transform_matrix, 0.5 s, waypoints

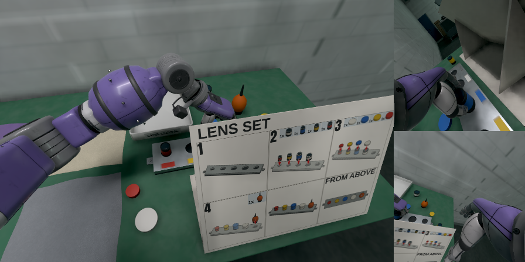R 411 -258 444, 0 0 -100, 100 0 0, 96, tips 15 -12 123, 21 106 124, 4 106 125, -13 107 122. L 500 27 80, 0 0 -100, -34 94 0, 35, tips 16 -23 124, 24 -74 125, 6 -73 125, -10 -43 56. Base. Head 12 50. Camera 163 16 484, 63 13 -77, 21 -98 0
right matrix: 0.000 1.000 0.002 0.411 1.000 0.000 -0.002 -0.258 -0.002 0.002 -1.000 0.444; gripper: 0.096; thumb: 0.015 -0.012 0.123; index: 0.021 0.106 0.124; middle: 0.004 0.106 0.125; ring: -0.013 0.107 0.122
left matrix: -0.941 -0.340 -0.004 0.500 -0.340 0.941 0.000 0.027 0.003 0.001 -1.000 0.080; gripper: 0.035; thumb: 0.016 -0.023 0.124; index: 0.024 -0.074 0.125; middle: 0.006 -0.073 0.125; ring: -0.010 -0.043 0.056
base: 0.000 0.000 0.000
head: 0.209 0.874

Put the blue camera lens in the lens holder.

right matrix: -0.001 1.000 0.003 0.411 1.000 0.001 -0.003 -0.257 -0.003 0.003 -1.000 0.445
left matrix: -0.939 -0.343 -0.003 0.504 -0.343 0.939 -0.002 0.026 0.003 -0.001 -1.000 0.075; gripper: 0.020; thumb: 0.016 -0.041 0.120; index: 0.023 -0.065 0.124; middle: 0.006 -0.065 0.123; ring: -0.010 -0.042 0.056
